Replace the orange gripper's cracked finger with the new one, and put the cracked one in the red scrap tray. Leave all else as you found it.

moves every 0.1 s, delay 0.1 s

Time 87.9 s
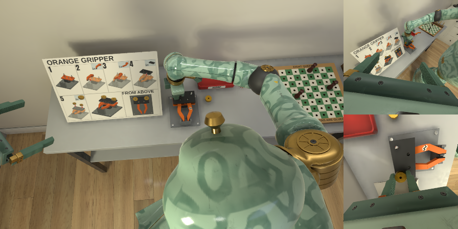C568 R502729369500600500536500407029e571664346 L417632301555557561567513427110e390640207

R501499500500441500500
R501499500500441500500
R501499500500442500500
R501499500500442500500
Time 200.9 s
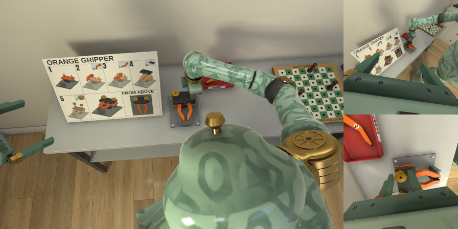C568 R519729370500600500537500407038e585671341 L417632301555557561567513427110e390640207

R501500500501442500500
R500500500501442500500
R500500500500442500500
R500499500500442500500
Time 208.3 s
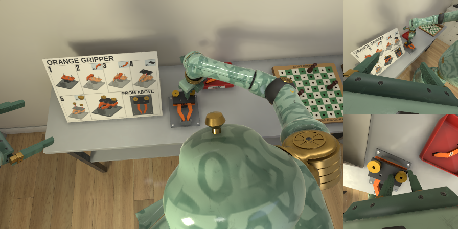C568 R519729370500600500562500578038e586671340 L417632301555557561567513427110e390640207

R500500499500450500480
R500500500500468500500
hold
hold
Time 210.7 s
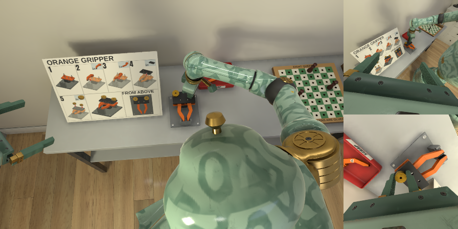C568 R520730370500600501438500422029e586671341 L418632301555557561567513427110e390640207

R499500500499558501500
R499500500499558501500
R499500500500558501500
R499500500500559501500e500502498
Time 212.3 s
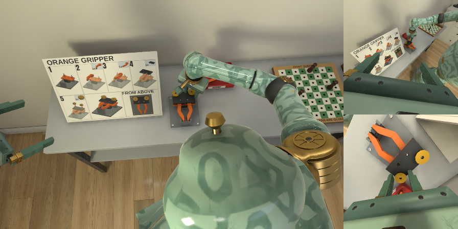C568 R519730370499600500406499534039e586671341 L417632301555557561567513427110e390640207

R501500500500442500500
R500500500500442499500
R500499500501442500500
R500499499501442500500e500503498
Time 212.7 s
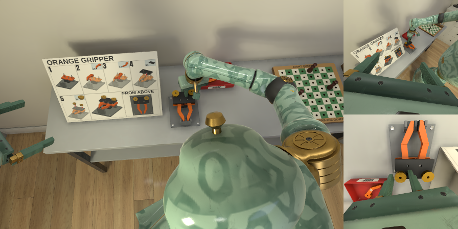C568 R519730370499600500411500454039e586671341 L417632301555557561567513427110e390640207

R501499499500441500500
R500500500500442499500
R500500501501442500500
R500500500501442500500
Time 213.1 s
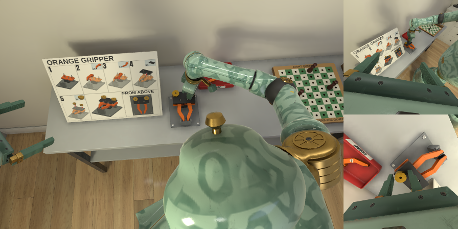C568 R519730370500600500475500403039e586671341 L417632301555557561567513427110e390640207

R500499499500442500500
R500499499500442500500
R500499500500441500500
R500500500501442500500
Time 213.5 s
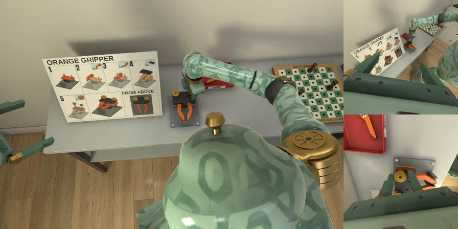C568 R519730370500600500556500417039e586671341 L417632301555557561567513427110e390640207

R500499500501442500500
R501500499501442500500e500503498
R501499500500442500500
R500500500500442500500
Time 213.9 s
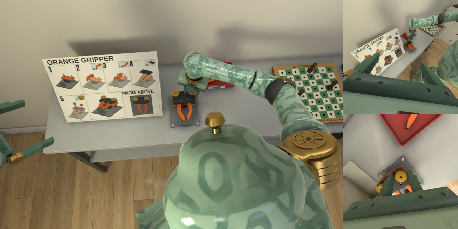C568 R519730370500600500599500485039e586672340 L417632301555557561567513427110e390640207

R500499500501442500500
R500499499501442500500
R500499500500442500500
R500500500500442500500
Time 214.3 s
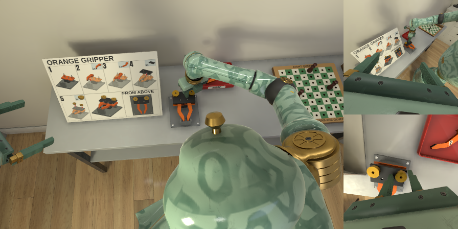C568 R519729370500600500577500564039e586671341 L417632301555557561567513427110e390640207

R500500500500445500500
R501500500501451500477
R500499500501469500500
hold
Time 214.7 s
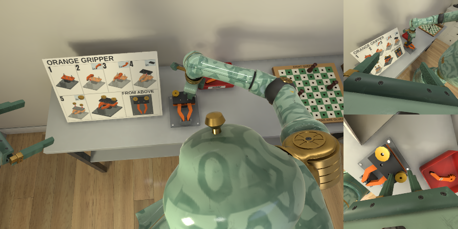C568 R519729370500600501521500598029e586671341 L417632301555557561567513427110e390640207

hold
R500499499500503500500
R500499499500519500500
R500499499500538500500e500503498
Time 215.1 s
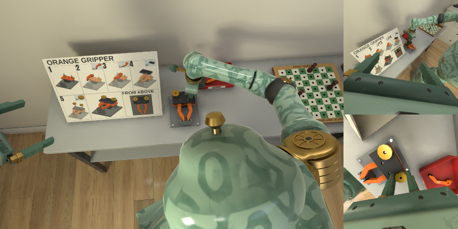C568 R519729370500600500529500596029e586671341 L417632301555557561567513427110e390640207

R500499499499551500500
R500499499499556501500
R500499499500557501500
R500499499499558501500
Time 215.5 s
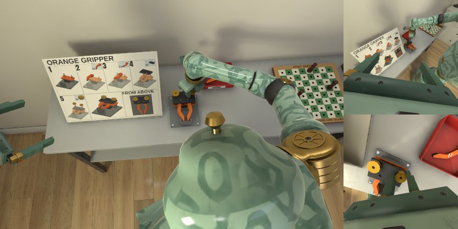C568 R519730370500600501582500557029e586672340 L417632301555557561567513427110e390640207

R500499499499559500500
R500499499499558500500
R500499499500558501500
R499499499500558501500
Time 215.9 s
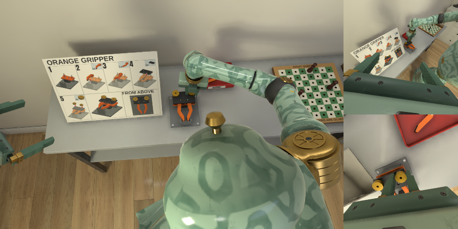C568 R520730370500600500594500467029e586671341 L418632301555557561567513427110e390640207

R499499499499558501500e499502498
R499499499499558501500
R499499499500558501500
R499499499500558500500
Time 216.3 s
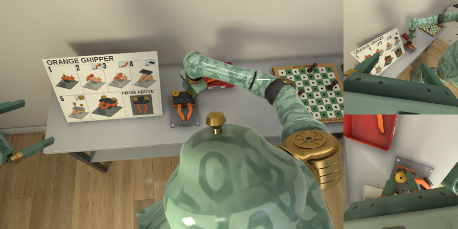C568 R520730370500600500539500408029e586671340 L418632301555557561567513427110e390640207

R499499499500558500500
R499499499500558501500
R499499499500558501500
R499499500500559501500
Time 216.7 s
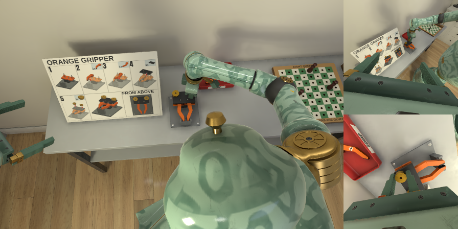C568 R520730370500600500458500409029e586671341 L418632301555557561567513427110e390640207

R499499500500559501500
R499499500500558501500e499502499
R499499500500558501500
R499499500500558501500
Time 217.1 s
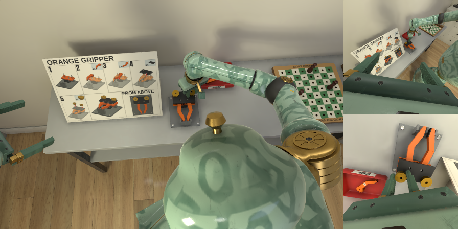C568 R520730370500600500404500471029e586671341 L417632301555557561567513427110e390640207

R499499500500558501500
R499499500500558501500
R499499500500555501500
R500499500500548501500
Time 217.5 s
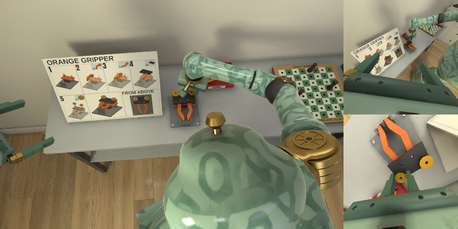C568 R519730370500600500413500549029e586670341 L418632301555557561567513427110e390640207

R500499500500529501500
R500499500500512500515
hold
hold
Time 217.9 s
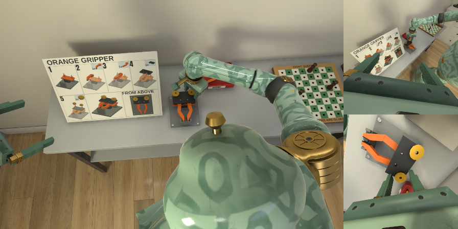C568 R519729370500600500429500570044e586670341 L417632301555557561567513427110e390640207

hold
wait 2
R500500500500482500500
R500500500500464500500
R500500499500451500500
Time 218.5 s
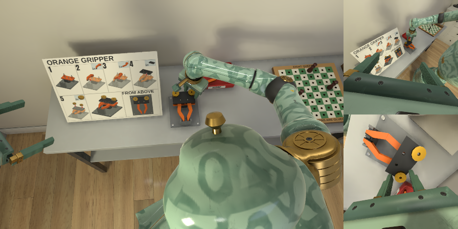C568 R519730370500600500414500551044e586670341 L417632301555557561567513427110e390640207

R501499499500447500500e501503498
R501500500500449500500
R500500500500455500472
R500500500501473500500
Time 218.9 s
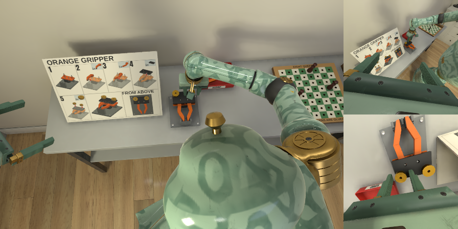C568 R519730370500600500402500482041e586671341 L417632301555557561567513427110e390640207

R500499500500490500500
hold
R500499500500503500500
R500499500500522500500
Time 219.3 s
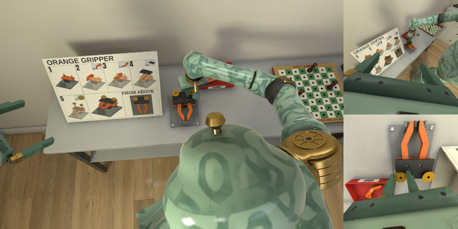C568 R520730370500600500403500475028e586671341 L418632301555557561567513427110e390640207

R500499500500542500500
R500499500500554501500
R500499499500553501500
R500500499500535500500
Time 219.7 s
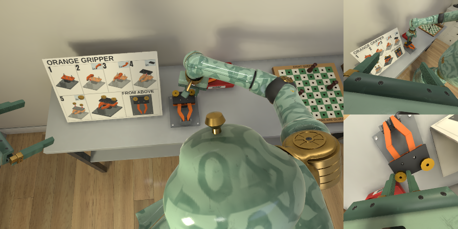C568 R520730370499600500408499538029e586671341 L418632301555557561567513427110e390640207

R500500500500514500515
hold
hold
hold
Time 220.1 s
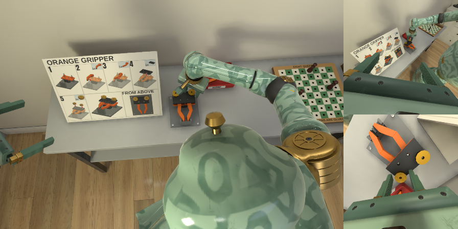C568 R519730370499600500413499549044e586671341 L417632301555557561567513427110e390640207

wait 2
R500499499500483500500
R500499499500464500500
R500499500501451500500
R500500500501447500500
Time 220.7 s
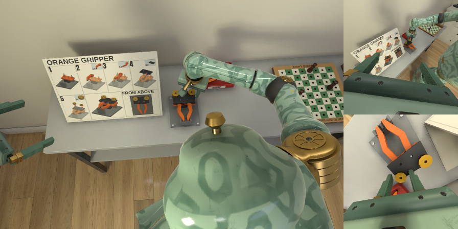C568 R519729370499600500402499518044e586670341 L417632301555557561567513427110e390640207

R501500499500449500500e499503498
R501500499500456499472
R500500500500473500500
R499499500500489500500
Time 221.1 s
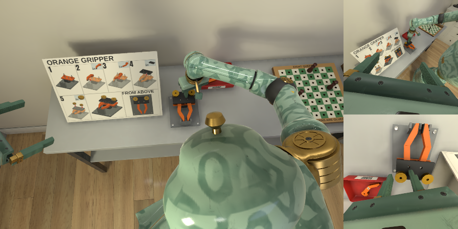C568 R520730370500600500412500453030e586671341 L418632301555557561567513427110e390640207

R499499500500498500500
R499499500500504500500
R499499500500522500500
R500499500500543500500
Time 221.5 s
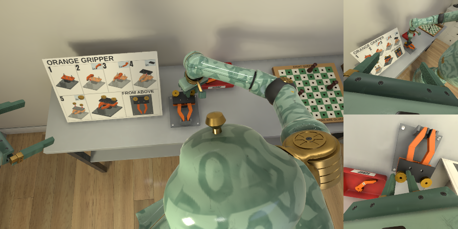C568 R520730370500600500412500453029e586671341 L418632301555557561567513427110e390640207

R500499499500554500500
R500499499500552501500
R500499499500534501500
R500500499500514500514
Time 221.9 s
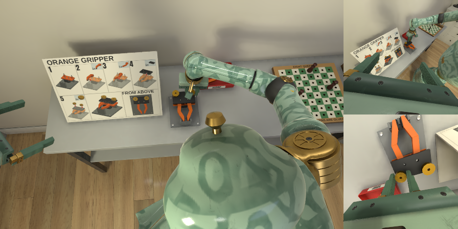C568 R520730370500600500402500520030e586671341 L418632301555557561567513427110e390640207

R500500500500503500500
hold
hold
hold
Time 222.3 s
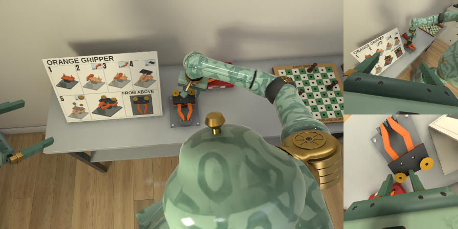C568 R519730370499600500403499526044e586671341 L417632301555557561567513427110e390640207

hold
R500493499
R500485499
R501471499501497500500
R502462498503494501500
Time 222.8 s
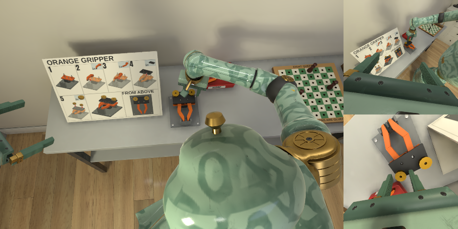C568 R519726370499600500403499525044e587668342 L417632301555557561567513427110e390640207

R504466493507486503500e516491502
R507476489511477504500
R509484485515468504500
R509487483519463503500
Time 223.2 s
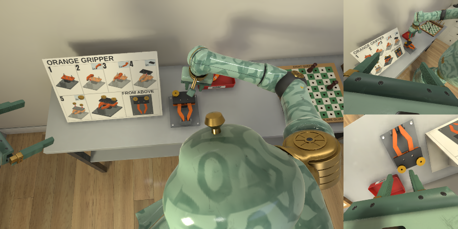C568 R521713367493599512400493500044e596665341 L417632301555557561567513427110e390640207

R510488482522461501500
R510489482522463499500
R509490484520468498500
R507492487517475497500
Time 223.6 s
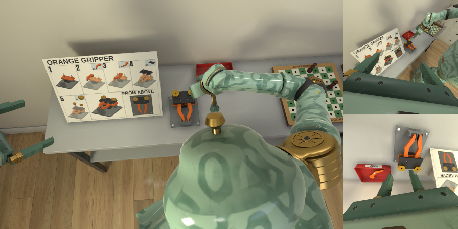C568 R525708360480592535415502447044e609665336 L417632301555557561567513427110e390640207

R504495492512484498500
R502497496506492499500
R501499499502497499500
hold
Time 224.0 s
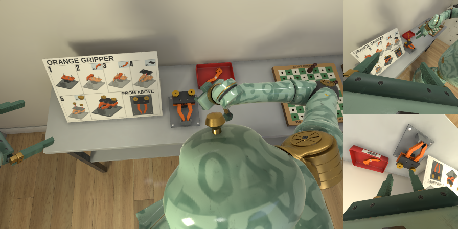C568 R527706357475586543428513432044e613664334 L417632301555557561567513427110e390640207

hold
hold
hold
hold
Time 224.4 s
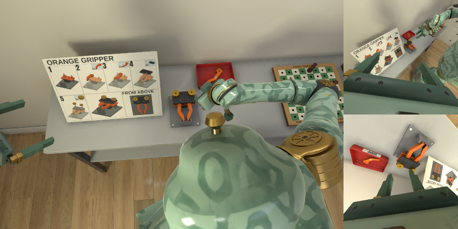C568 R527706357475587543428513432044e613664334 L417632301555557561567513427110e390640207

hold
hold
hold
hold
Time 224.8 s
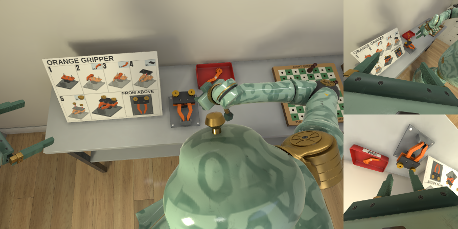C568 R527706357475587543428513432044e613664334 L417632301555557561567513427110e390640207

done
